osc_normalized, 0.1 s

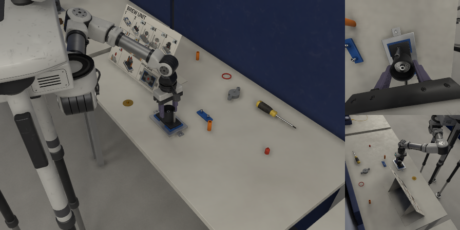R 579 160 64, 0 0 -100, -96 -29 0, 54. Base. Camera 244 -856 988, 25 71 -66, 94 -33 0

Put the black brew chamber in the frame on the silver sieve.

[0.000, 0.000, 0.000, 0.000, 0.000, 0.000, -0.18, 0.000, 0.000, 0.000]
